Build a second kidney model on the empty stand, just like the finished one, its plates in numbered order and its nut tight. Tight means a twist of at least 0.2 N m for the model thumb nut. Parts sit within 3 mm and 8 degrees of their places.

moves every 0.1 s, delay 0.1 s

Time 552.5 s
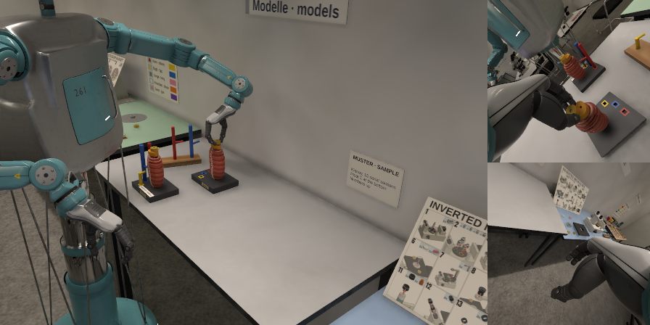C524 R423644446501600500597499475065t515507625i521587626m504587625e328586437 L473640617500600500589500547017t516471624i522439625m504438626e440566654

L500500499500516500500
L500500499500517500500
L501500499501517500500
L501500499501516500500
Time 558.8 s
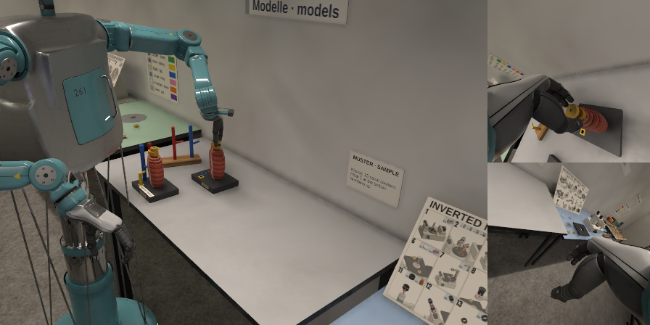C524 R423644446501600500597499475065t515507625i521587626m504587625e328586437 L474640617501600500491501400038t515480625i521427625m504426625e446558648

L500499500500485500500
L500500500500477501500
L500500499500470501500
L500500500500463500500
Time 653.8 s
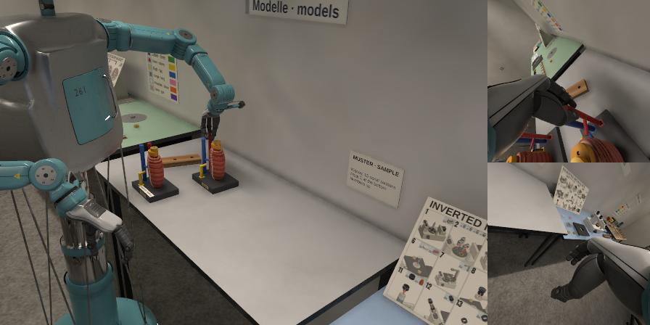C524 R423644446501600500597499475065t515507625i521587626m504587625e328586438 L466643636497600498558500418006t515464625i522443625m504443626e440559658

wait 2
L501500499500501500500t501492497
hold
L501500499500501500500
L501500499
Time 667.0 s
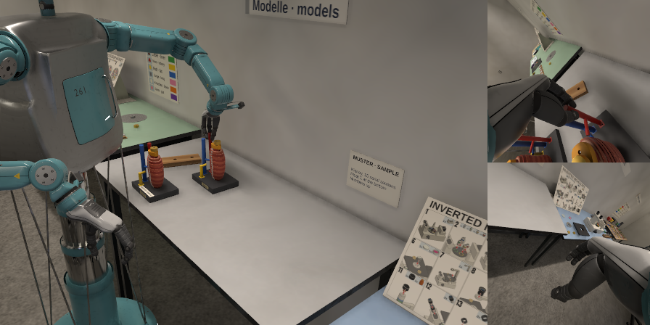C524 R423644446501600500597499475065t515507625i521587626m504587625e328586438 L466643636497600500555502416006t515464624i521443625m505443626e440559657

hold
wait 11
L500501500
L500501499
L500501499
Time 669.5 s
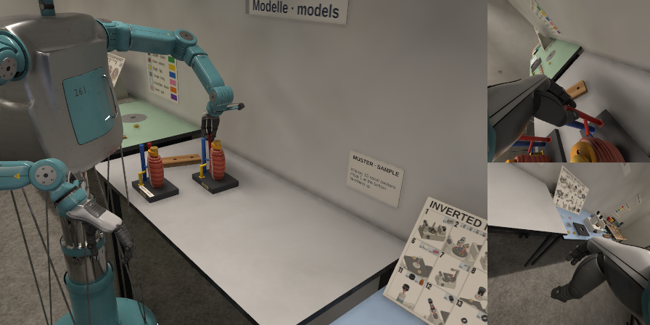C524 R423644446501600500597499475065t515507625i521587626m504587625e328586438 L466644635497600500555502416006t515464624i521443625m505443626e440559657

hold
hold
hold
L500501500
hold
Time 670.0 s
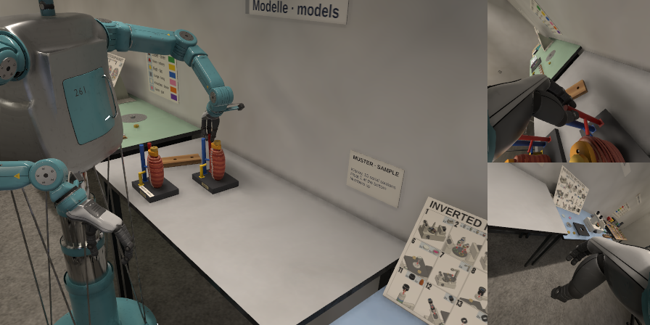C524 R423644446501600500597499475065t515507625i521587626m504587625e328586438 L466645635497600500555502416006t515464624i521443625m505443626e440560656

L500502500
L500502501
L500503501
L500503500
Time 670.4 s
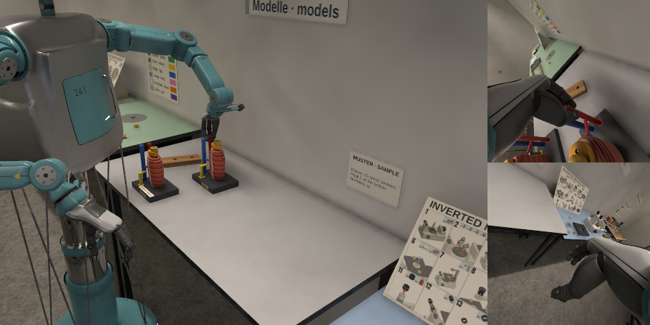C524 R423644446501600500597499475065t515507625i521587626m504587625e328586438 L466645635497600500555502416006t515464624i521443625m505443626e440560656

L500503499500501500500
L500503500
L500503500
L500502500
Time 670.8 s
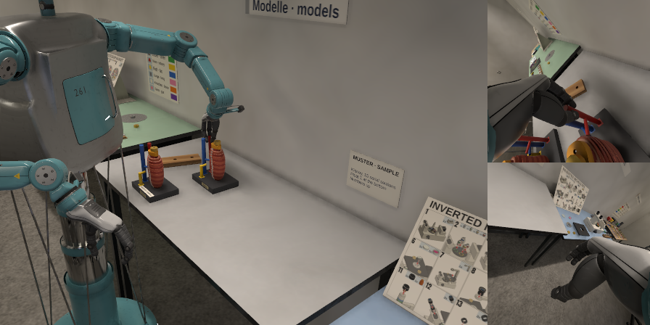C524 R423644446501600500597499475065t515507625i521587626m504587625e328586437 L466647635497600500554502416006t515464624i521443625m505443626e441561656

L501502500
L501502500
L500503500
L500503500
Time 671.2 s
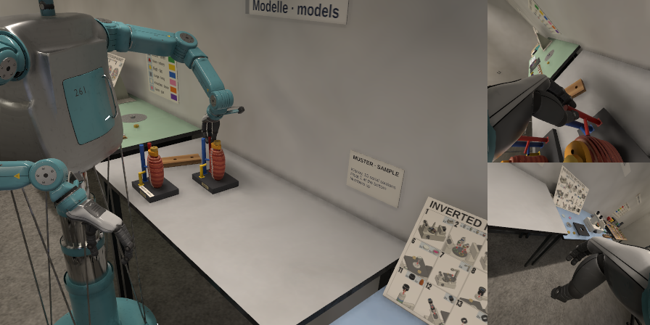C524 R423644446501600500597499475065t515507625i521587626m504587625e328586438 L466648635497600500554502416006t515464624i521443625m505443626e441561655

Lt500492497m500504498
Lt500491497i500505498
L499503501t500490497m500505498
hold
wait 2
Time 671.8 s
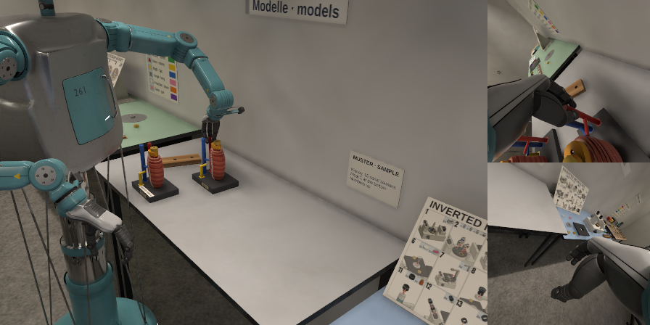C524 R423644446501600500597499475065t515507625i521587626m504587625e328586438 L466648635497600500554502416005t515464624i521443625m504443625e441561655

L500501500t500495498i500502499m500502499
L500500500t500500499i500501500m500501500
Lt500501500i500499500m500499500
L500499500
L500495500t500501500i500499500m500499500
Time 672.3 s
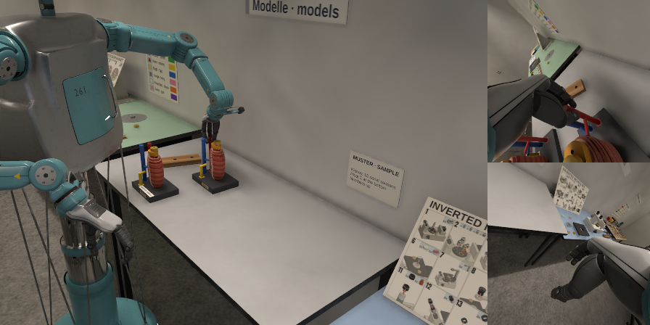C524 R423644446501600500597499475065t515507625i521587626m504587625e328586438 L466648635497600500554502416008t515466624i522442625m504442625e441561655

L500491500t500501500i500498500m500498500
L500487500t500508500i500491500m500491500
L500485500t500503500i500496500m500496500
L498486502500500499500t500503500i500497500m500497500
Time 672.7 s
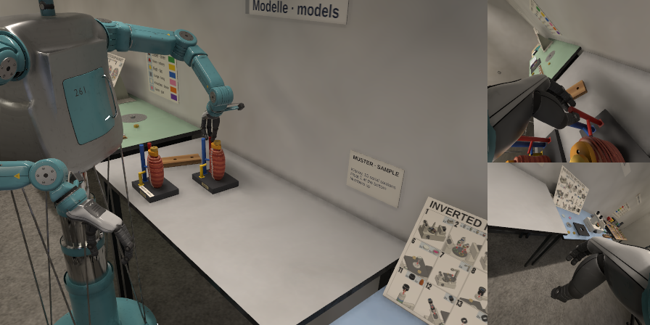C524 R423644446501600500597499475065t515507625i521587626m504587625e328586437 L466643635497600500554502416019t515470624i522436625m504436626e440559657

L497490503500500498500t500496500i499502500m500504500
L496494504500500498500t500494500i499504500m500505500
L497496504m500506500
L498499502500500499500t500496500i500504500m500506499
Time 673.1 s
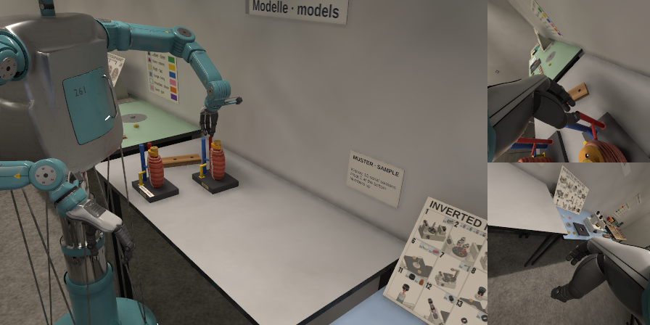C524 R423644446501600500597499475065t515507625i521587626m504587625e328586437 L465639637500600500554500416010t515466624i521440625m504441626e438557660

L500501501t500496500i500504500m500506499e501497499
L500502500t500496500i500504500m500505500
L500502500t500496500i500504500m500504500
Lt500496500i500504500m500503500
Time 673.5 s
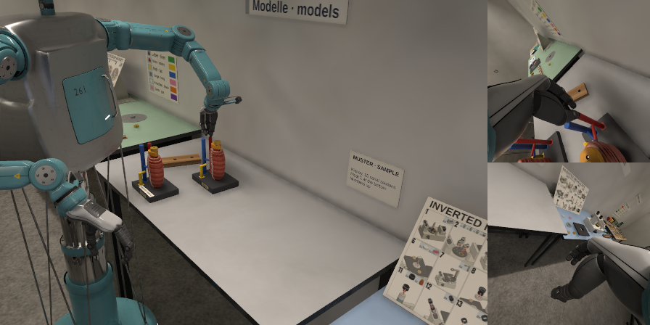C524 R423644446501600500597499475065t515507625i521587626m504587625e328585438 L465640637500600500554500416000t516461624i521444625m504447625e438556660

L500501500t499496500i500504500
Lt500499500i500502500m500500501
Lt500493497i500504498m500503499
Lt502484494i499510496m500506498
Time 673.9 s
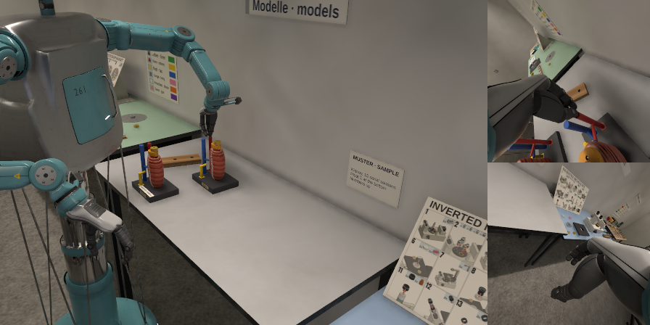C524 R423644446501600500597499475065t515507625i521587626m504587625e328585438 L465640637500600500554500416000t515458624i521447625m504449625e438556660

L500501500t503476489i499515493m501509495
L500502501t503476489i499516493
L500502501
L500502500
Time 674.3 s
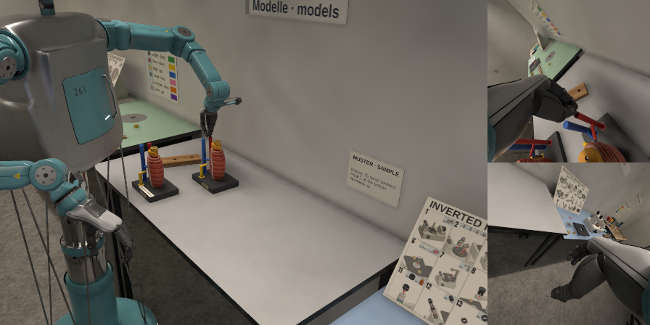C524 R423644446501600500597499475065t515507625i521587626m504587625e328585438 L465641637500600500554500416000t515453622i525450624m505452624e438556660

L500503500i495512494
L500504500
hold
L500505500t503483491i495512494
L500506500
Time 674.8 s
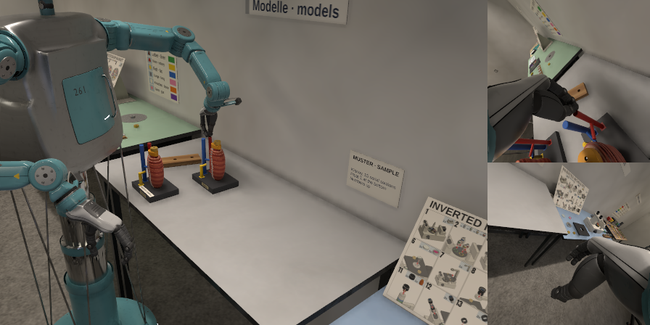C524 R423644446501600500597499475065t515507625i521587626m504587625e328585438 L465641637501600500554500416000t514450621i523450624m505450625e438557660

hold
L499507500i500517493
Li501518492
hold
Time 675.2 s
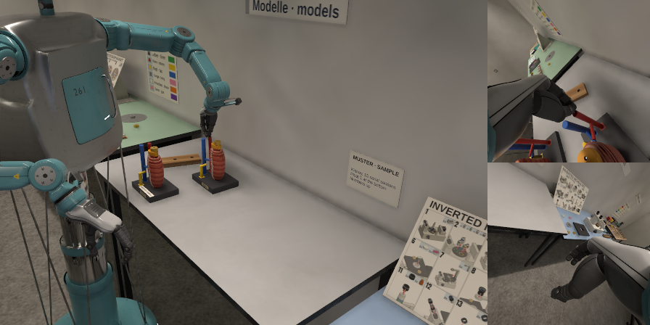C524 R423644446501600500597499475065t515507625i521587626m504587625e328585438 L465641637501600500554500416000t515450621i523449625m505450625e438557660

Li496514493
L500505500t502486493i494508495
L500503500t502488494
L499502501i496512494
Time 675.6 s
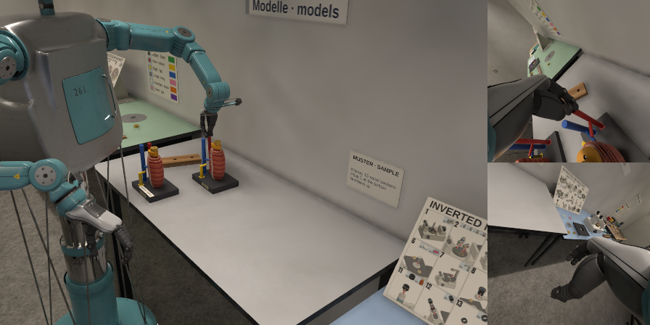C524 R423644445501600500597499475065t515507625i521587626m504587625e328585438 L465641636501600500554500416000t514443618i523449625m503447626e439557660

L498501502
L498499502
L499495500i495509496
L500493500
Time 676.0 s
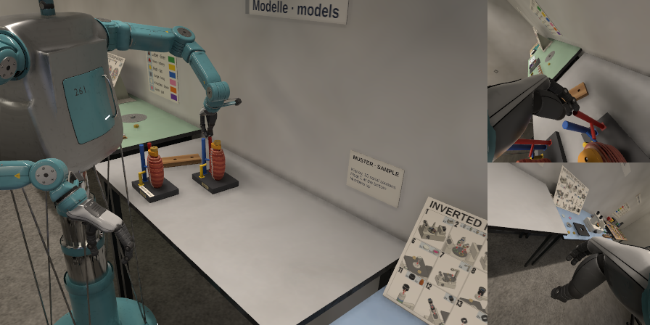C524 R423643446501600500597499475065t515507625i521587626m504587625e328585438 L465641637500600500554500416000t516444619i525454623m505450625e438557660

L501493500i495508496
L501493500t502491495
L500491500t502498499i498506497m500504498
L500489500t502508503i499499500m500499499
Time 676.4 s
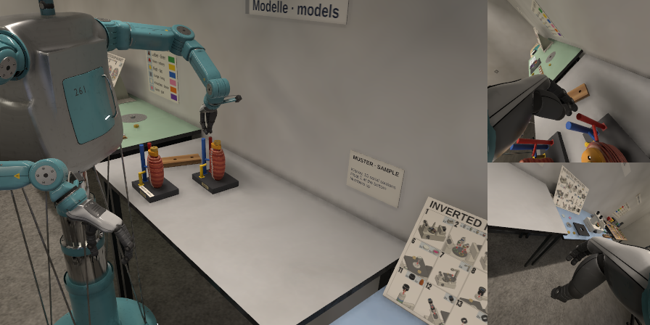C524 R423644446501600500597499475065t515507625i521587626m504587625e328585438 L465637637500600500554500416000t514444619i522452624m504450625e438555661

L500487500t501522506i501489502m500490501
L501486500t501517506i500494502m500495501
L500487500t501523506i500489502m500491501
L499490499t501520507i500492502m500494502
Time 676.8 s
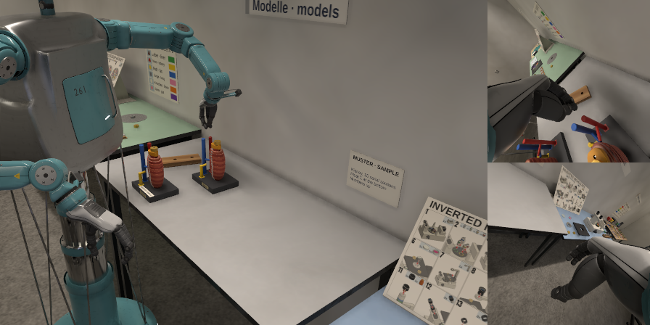C524 R423644446501600500597499475065t515507625i521587626m504587625e328585438 L465632637500600500554500416000t514445618i522450623m504448624e437553663

L499493499t501525507i500487502m500489502
L500496500t501530507i500482503m500485502
Lt501534507i500478503m500480502
Lt501540508i501476504m499476503
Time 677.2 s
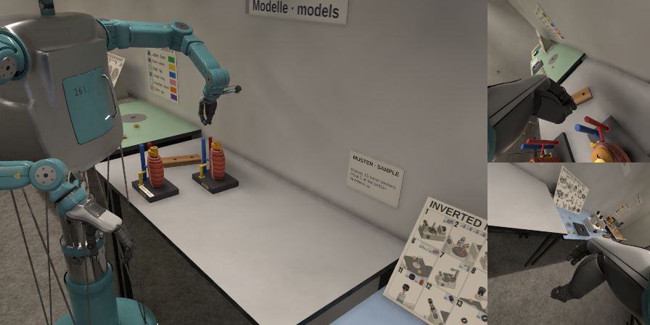C524 R423644446501600500597499475065t515507625i521587626m504587625e328585438 L465630637500600500554500416012t514463622i522437625m504435625e437552663

L500500500i499483501m501486501
Li499491500
hold
hold
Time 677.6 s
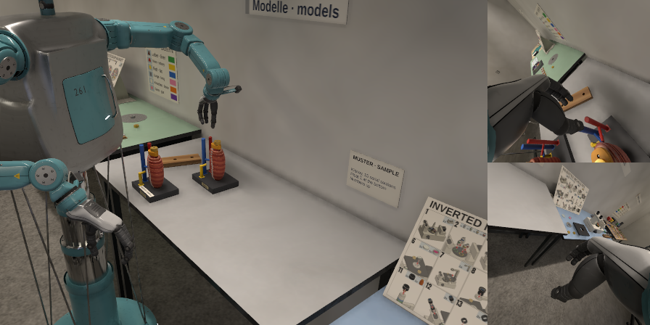C524 R423644446501600500597499475065t515507625i521587626m504587625e328585438 L465630637500600500554500416049t515485625i521421626m504421626e437552663

hold
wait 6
L494498503500499500500t500502500i500497500m500497500
L488495508i500498500m500498500
L482492513500498500500t500507500i500494500m500493500
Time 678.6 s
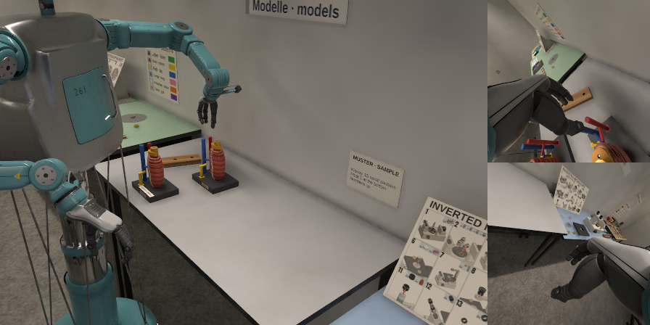C524 R423644446501600500597499475065t515507625i521587626m504587625e328585438 L463629638500600500555500416052t515486625i521420626m504420626e435551665

L477491517500498500500t501502500i500498500m500498500
L471489521500498500500t501506500i500494500m500494500
L466489523500497501500t500503500i500497500m500498500
L464489523500497501500t500508500i500492500m500492500
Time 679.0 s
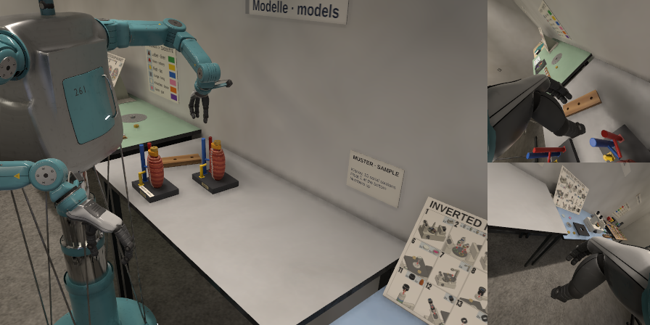C524 R423644446501600500597499475065t515507625i521587626m504587625e328585438 L452625646501600500557500418062t515492625i521414626m504414626e424549675

L465488523500497501500t500503500i500497500m500497500
L467489521500497500500t500507500i500493500m500492500
L470490519500497500500i500496500m500496500
L475491515t500509500i500492500m500491500
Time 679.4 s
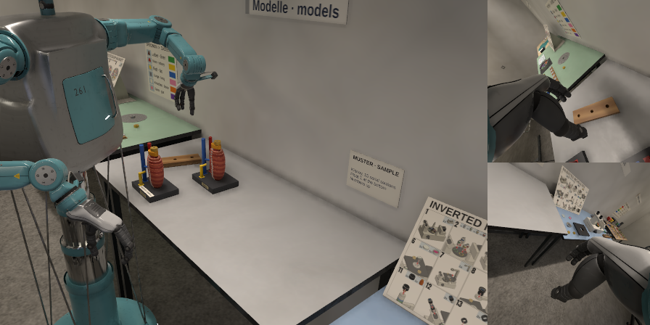C524 R423644446501600500597499475065t515507625i521587626m504587625e328585438 L438620655501600500561499420076t515498625i521407626m504407626e408548685

L481493512500499501500t500504499i500496499m500496499
L487496508500499501500t500507499i500493499m500492499
L493498504t500508498i500492499m500491500
L497500502
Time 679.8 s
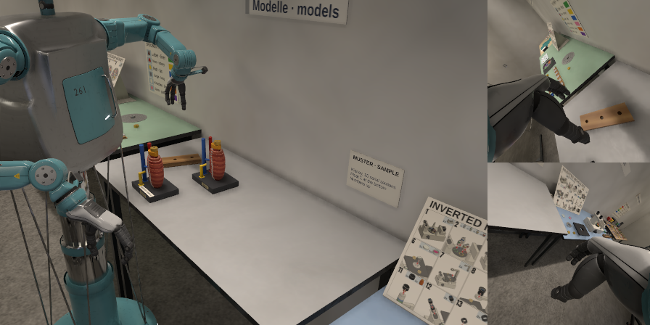C524 R423644446501600500597499475065t515507625i521587626m504587625e328585438 L431617659500600499562499421089t515505625i521401625m504401625e401547687

hold
L500500500
hold
hold
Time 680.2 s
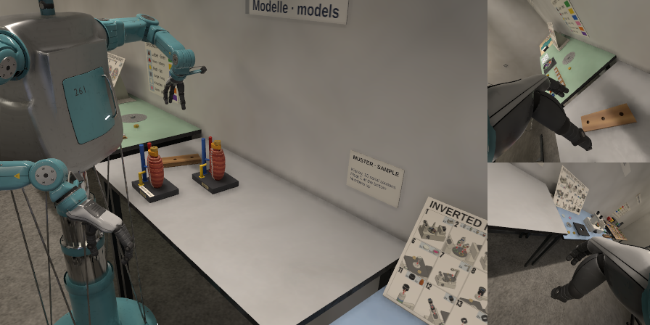C524 R423644446501600500597499475065t515507625i521587626m504587625e328585438 L430617660500600500562500422096t515512623i521394624m504393626e400547687

hold
hold
hold
hold
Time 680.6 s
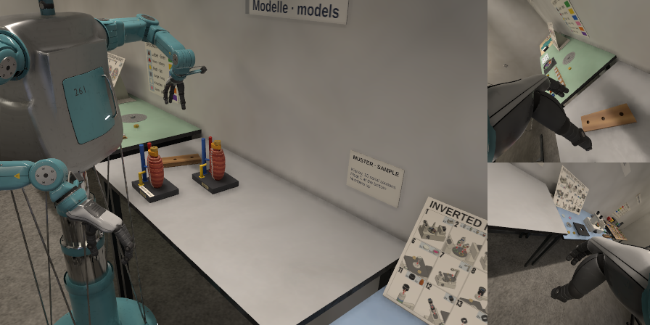C524 R423644446501600500597499475065t515507625i521587626m504587625e328585438 L430617660500600500562500422096t515512623i521394624m504393626e400547687

hold
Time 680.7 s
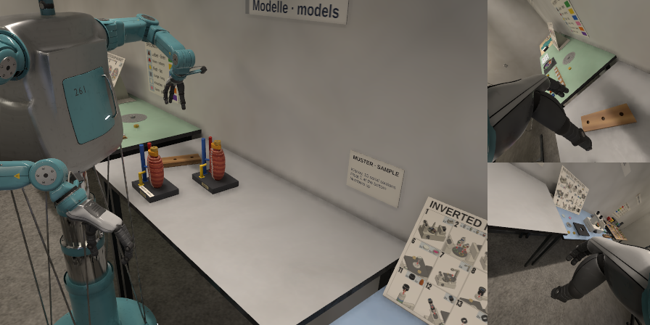C524 R423644446501600500597499475065t515507625i521587626m504587625e328585438 L430617660500600500562500422096t515512623i521394624m504393626e400547687

hold
hold
hold
hold
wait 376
done
